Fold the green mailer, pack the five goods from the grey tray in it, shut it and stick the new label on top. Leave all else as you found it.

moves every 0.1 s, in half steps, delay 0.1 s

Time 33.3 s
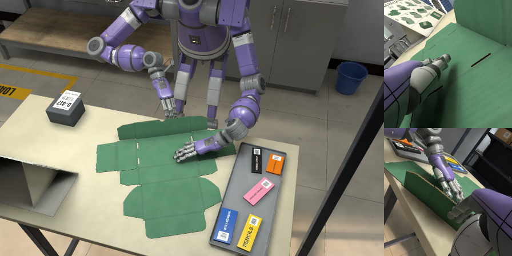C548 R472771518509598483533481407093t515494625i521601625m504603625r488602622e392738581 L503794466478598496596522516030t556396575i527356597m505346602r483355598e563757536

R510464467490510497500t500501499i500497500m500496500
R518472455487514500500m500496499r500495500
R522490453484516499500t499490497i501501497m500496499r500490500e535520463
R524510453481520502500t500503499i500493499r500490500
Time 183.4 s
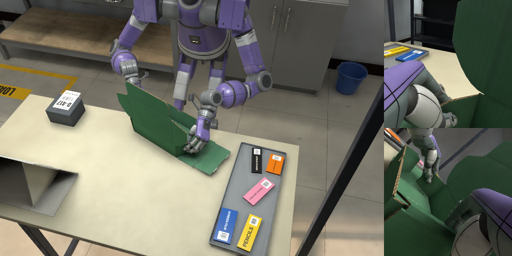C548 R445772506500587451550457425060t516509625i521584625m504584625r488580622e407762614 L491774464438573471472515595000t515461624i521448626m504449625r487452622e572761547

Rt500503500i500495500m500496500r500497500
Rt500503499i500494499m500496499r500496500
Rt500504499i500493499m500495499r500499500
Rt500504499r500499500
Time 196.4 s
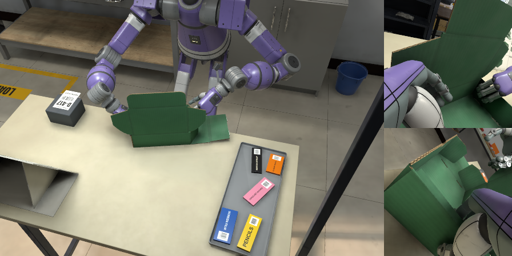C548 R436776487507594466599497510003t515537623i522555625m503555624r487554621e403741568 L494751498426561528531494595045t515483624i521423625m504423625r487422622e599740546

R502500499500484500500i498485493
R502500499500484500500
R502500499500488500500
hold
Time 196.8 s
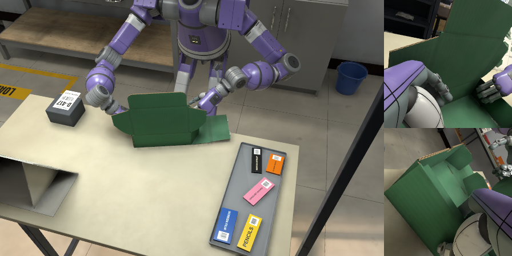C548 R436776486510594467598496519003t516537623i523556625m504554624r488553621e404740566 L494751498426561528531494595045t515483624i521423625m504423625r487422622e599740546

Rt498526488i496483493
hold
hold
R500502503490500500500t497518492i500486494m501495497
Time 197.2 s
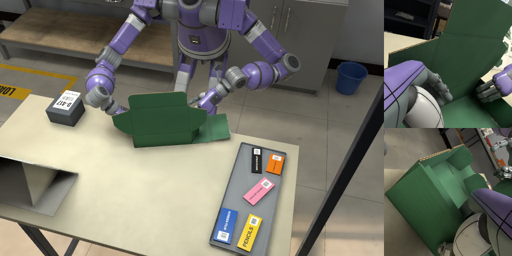C548 R436776486510594467598497521003t515537623i519556625m504555624r488553621e404740565 L494751498426561528531494595045t515483624i521423625m504423625r487422622e599740546

R500502503478500502500t497513495i501489495m501496498r501497499
R499504506471500502500t497509497i501491497m500497499r501498499
R498506504470500500500t496507498i500494498m500499500
R499506506472500499500t497506498i500495498r500499500
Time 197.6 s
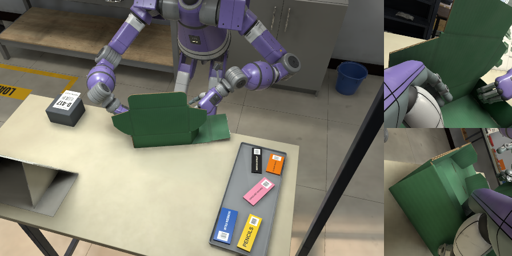C548 R436777487509587451598501521005t514535623i521556625m504555625r488553621e402744573 L494751498426561528531494595045t515483624i521423625m504423625r487422622e599740546

R500506503473500501500t498505498i500496498
R500508503476498501500t499504499i500496499
R498506501481498502500i500497499m500500499
R498506501490500500500t500504499
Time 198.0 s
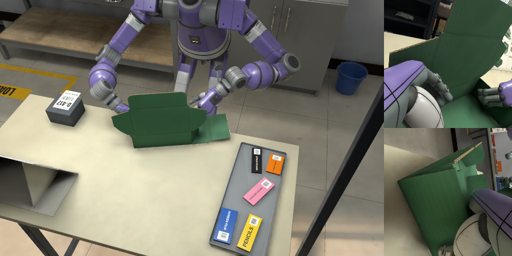C548 R436777487509577437598505521006t513534623i521556625m504555625r488553621e400748580 L494751498426561528531494595045t515483624i521423625m504423625r487422622e599740546

R500504500t500505499i500495499m500499500
Rt501505499
Ri500496499
hold
R499506498t502506499r500501500
R500510500r499500500
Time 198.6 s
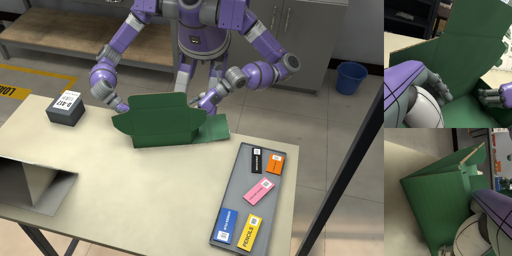C548 R436777487509576436598506520006t513534624i521556625m504555625r488553621e400748581 L494751498426561528531494595045t515483624i521423625m504423625r487422622e599740546

R500512500
R500514500
R500514500
R500514500
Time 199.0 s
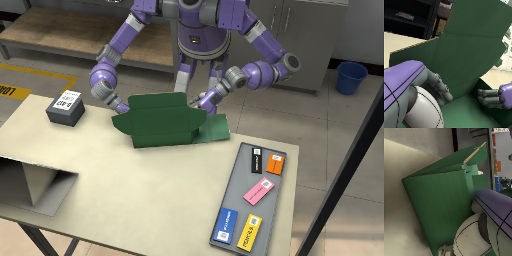C548 R436778487509576436598506520006t513534624i521556625m504555625r487553621e400748581 L494751498426561528531494595045t515483624i521423625m504423625r487422622e599740546

R500516500t503506498r501500500
R500516500
hold
Rt504506499
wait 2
R500516500t504504499
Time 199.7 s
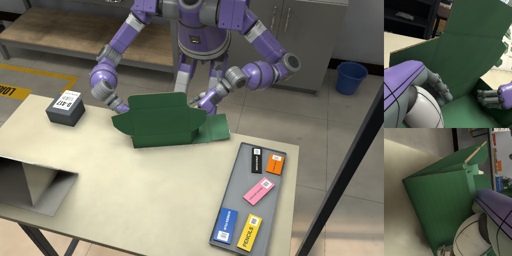C548 R436778487509577436598506520006t515534624i521556625m504555625r488553621e401748581 L494751498426561528531494595045t515483624i521423625m504423625r487422622e599740546

Ri500497499r500501500
R500518500t503503499
R499520498t500503499i500498500 L499500498
hold
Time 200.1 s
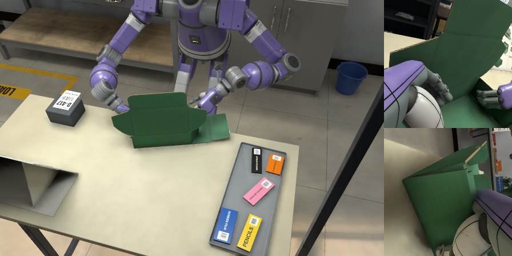C548 R436779487509577437598505520006t516533624i521555625m504554625r488554621e401749581 L494751498426561528531494595045t515483624i521423625m504423625r487422622e599740546

R497520500
R499520498497498500500t501503499r500501500
Ri500499500m500499500
Rt500502500i500498499
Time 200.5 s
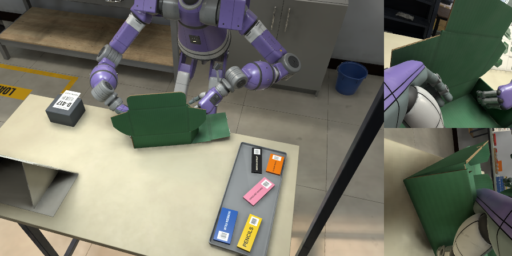C548 R436779487509577437598506520007t515533624i521555626m504554625r488554621e401749580 L494751498426561528531494595045t515483624i521423625m504423625r487422622e599740546

hold
Rr500501500
hold
hold
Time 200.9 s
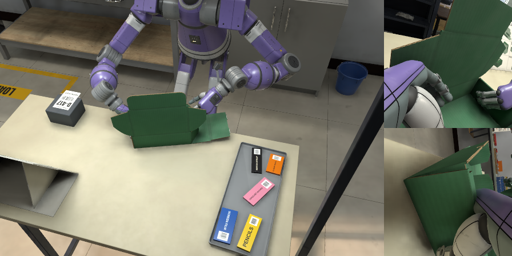C548 R436779487509577437598506520007t515533624i521555625m504554625r488555621e401749580 L494751498426561528531494595045t515483624i521423625m504423625r487422622e599740546

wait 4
Rt500502500i500499500
Rt500501500i500501500
Rt500499500m500501500r500501500
Rt500498500i500502500m500502500r500502500
Rt500497500i500502500m500503500r500503500
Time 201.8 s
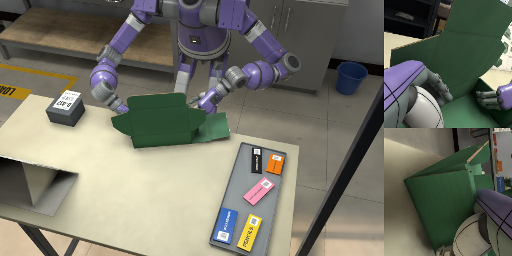C548 R436779487509577437598506520009t515532625i521557625m504554625r488556621e401749580 L494751498426561528531494595045t515483624i521423625m504423625r487422622e599740546

Rt500497500i500503500m500504500r500504500
Rt500492500i500510500m500511500r500510500
Rt500491500i500513500m500513500r500513500
Rt500494500m500511500
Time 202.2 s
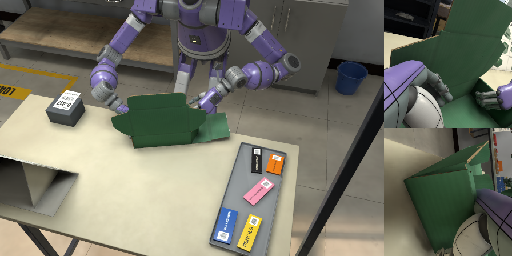C548 R436779487509577437598506520022t515526625i521563625m504563625r488564621e401749580 L494751498426561528531494595045t515483624i521423625m504423625r487422622e599740546

Rt500498500i500505500
hold
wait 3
R499514498
R499510498
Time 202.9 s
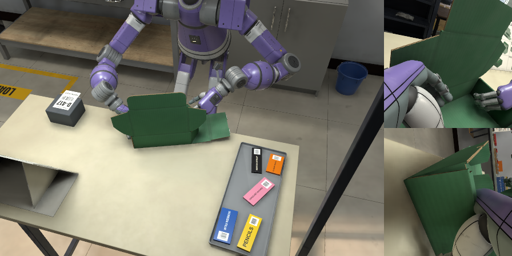C548 R436779487509577437598506520034t515522625i521571625m504571625r488572621e401749580 L494751498426561528531494595045t515483624i521423625m504423625r487422622e599740546

R497502500
R497494500
R498476501
R499454506
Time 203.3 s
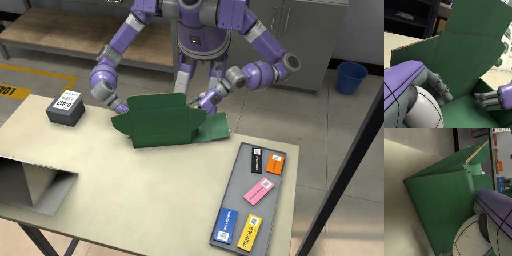C548 R436778487509577437598506521034t515522625i521571625m504571625r488572621e400748581 L493751497426561528531494595045t515483624i521423625m504423625r487422622e599740546

R499454506
R500474503
hold
hold
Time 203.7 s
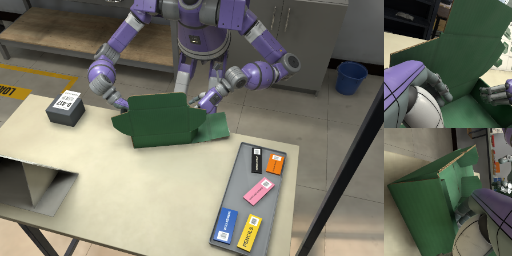C548 R436771488509576436598506521034t515522625i521571625m504571625r488572621e399746581 L493751498426561528531494595045t515483624i521423625m504423625r487422622e599740546

R501466502504502502500 L518510519502492499500
R502432503510502503500 L537520535503486500500
R505412506512504503500 L550526532504482502500
R511418507514504502500 L555528513506480501500t500503500i500497500m500497500r500497500
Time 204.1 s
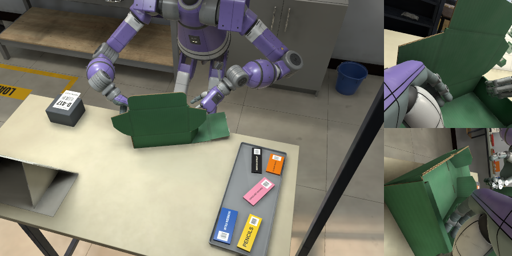C548 R436764488508578438598506520034t515522625i521571625m504571625r488572621e398744578 L497753501425561524526493596045t515483624i521423625m504423625r487422622e603739551

R523422507517504502500 L557528499506480501500t500509500i500491500m500492500r500492500
R542434508521504501500 L558528493506480501500t500514500i500486500m500487500r500487500
R561464511521504501500 L560530496506478501500t500512500i500488500m500488500r500488500
R573498512521504501500t500499500i500502500m500502500r500502500 L561532501506478501500
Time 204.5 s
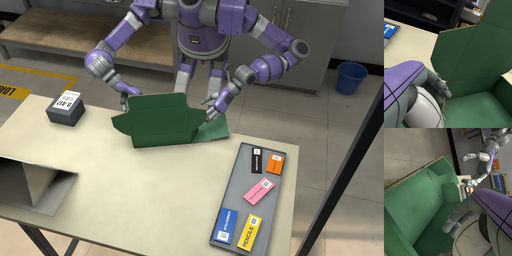C548 R441749490505585448598505518034t515522625i521571625m504571625r488572621e397736570 L508758501421560516512490599061t514491624i521414625m504415625r487414622e611732561

R578520513520504500500t500493500i500507500m500508500r500507500 L561532501506478501500
R575528512518502501500t500491500i500509500m500509500r500509500 L555530496506480501500
R575532512518502501500e530510477 L533530497503488500500
R577530514518504501500 L512530499
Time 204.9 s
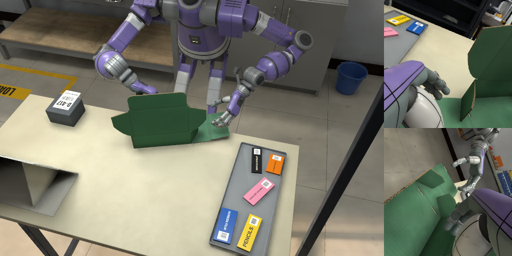C548 R456751493503592460599504516046t515517625i521577626m504577625r488578621e403737564 L521765501419559506497486599075t514498624i521408625m504408625r487407622e616729572

R580522512520504500500 L500528500
R580510512522504498500 L498526501
R582500515523504500500 L498528501
R582494515524504502500 L500530500
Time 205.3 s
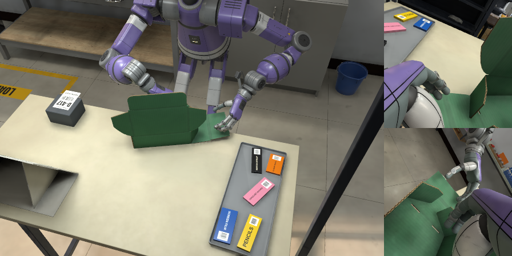C548 R472756496502597474599502514052t514513625i521580625m504580625r488581621e412738557 L522770501419559504495486599075t514498624i521408625m504408625r487407622e615731574

R583494512524504502500 L500530500
R581504513524504502500 L500526500
R581514513521504501500 L500518500
R575524512518504501500
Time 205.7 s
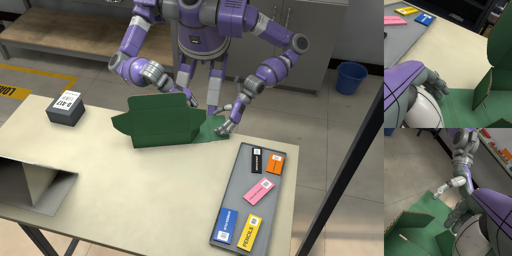C548 R489756500500600491599501511052t514513625i521580625m504580625r488581621e423737549 L522776501419559504495486599075t514498624i521408625m504408625r488407622e613734574

R547536509512502499500
R517544502
R499548498
R499550498 L500504503r497498500
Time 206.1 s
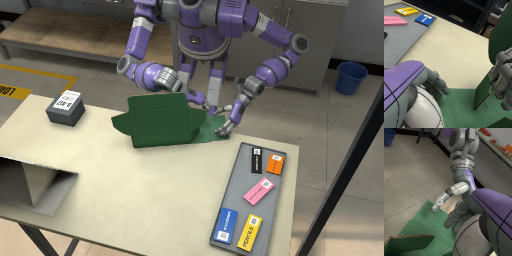C548 R499762502500600500600500509052t514513625i521580625m504580625r488581621e431739548 L522776500419559504495487599075t514498624i521408625m504408625r489408621e613735575

R500550500
R500546500 Lr496498500
R499528498
R500512500
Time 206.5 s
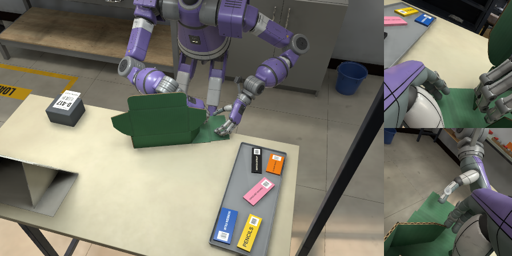C548 R499772502500600500600500509052t514513625i521580625m504580625r488581621e431743551 L522776501419559504495487599076t514498624i521408625m504408625r489408621e613735575

hold
R500500500 Lr496498501
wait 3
R500498497
hold
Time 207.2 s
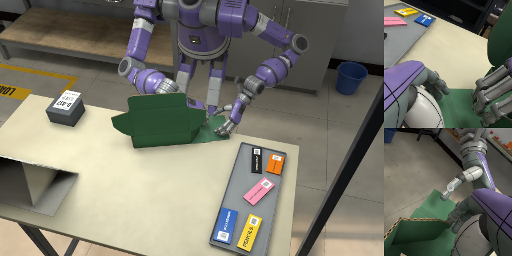C548 R499773502500600500600500509052t514513625i521580625m504580625r488581621e431744551 L522776501419559504495488599076t514498624i521408625m504408625r488408622e613735575

Lr496497500
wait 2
R486502498
R472504496
R464504495 Lr496497499
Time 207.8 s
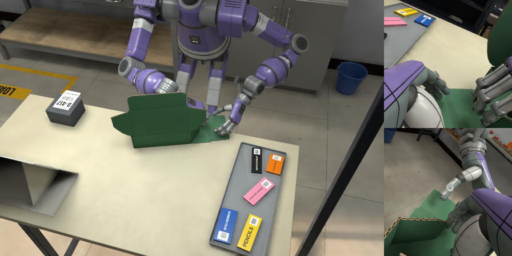C548 R498773502500600500600500509052t514513625i521580625m504580625r488581621e431744551 L522776501419559504495488599076t514498624i521408625m504408625r488408622e613735575

R464504495
R465506497
R466508499i501496500
R465508497 Lr495495500
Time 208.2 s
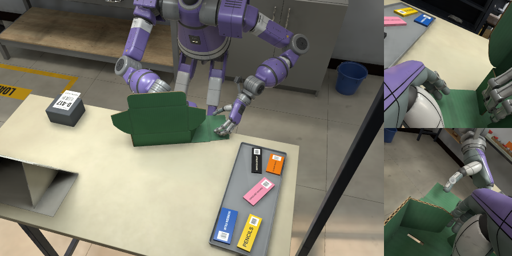C548 R491774501500600500600500509053t514513625i520583625m505580625r488582621e427744553 L522776501419559504496487599076t514498624i521408625m504408625r488408621e613735575

R469510496r499498501
R471512495m499500501 L502506499504498499500
R475512497
R480516498
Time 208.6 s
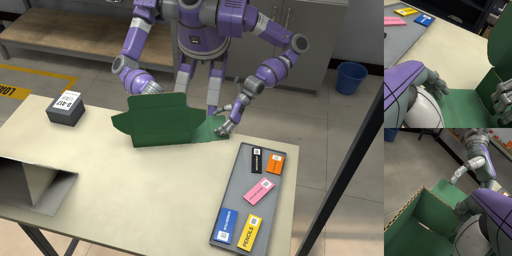C548 R485776500500600500600500509052t515513625i521580625m504580625r487581622e423744555 L522776501419559504495487599076t514498624i521408625m504408625r487407621e613735575

R486520498 Lr496496501
R490522497r501499500
R493520498
R496516498
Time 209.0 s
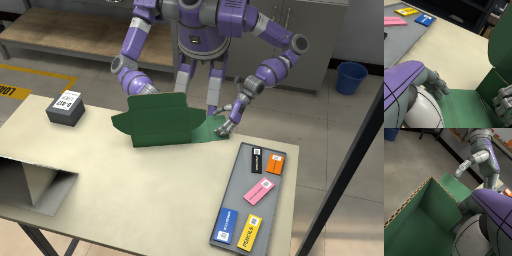C548 R481780500500600500600500509052t515513625i521580625m504580626r487581622e422745556 L522776501419559504495487599076t514498624i521408625m504408625r487408622e613735575

R499514498r500498499
R499512498 Lr496495500
R500512500
Lr497495499
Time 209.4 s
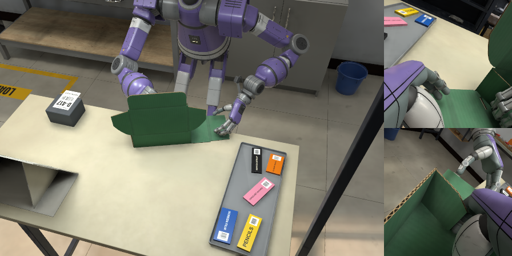C548 R481782500500600500600500509052t515513625i521580625m504580626r488580621e422746557 L522776501419559503495487599076t514498624i521408625m504408625r487408622e613735575

R499510498501500502500t501501500m500501500
hold
Rm500501500r499500500
L504508502503500500500
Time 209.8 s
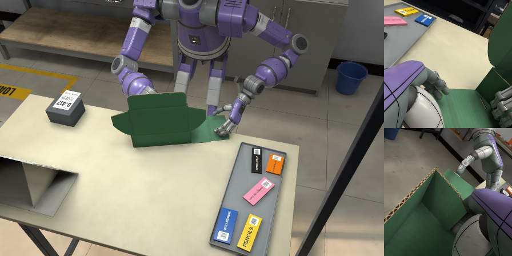C548 R481782500500600500600500510052t515513625i521580625m504580625r488580621e422746557 L522776501419559504495487599076t514498624i521408625m504408625r488407621e613735575

L521504511500500503500
Rt501502500 L539502521495502506500
Rt500502499r500500501 L549498528493502508500
Ri500498500r501500501 L548496529493502511500
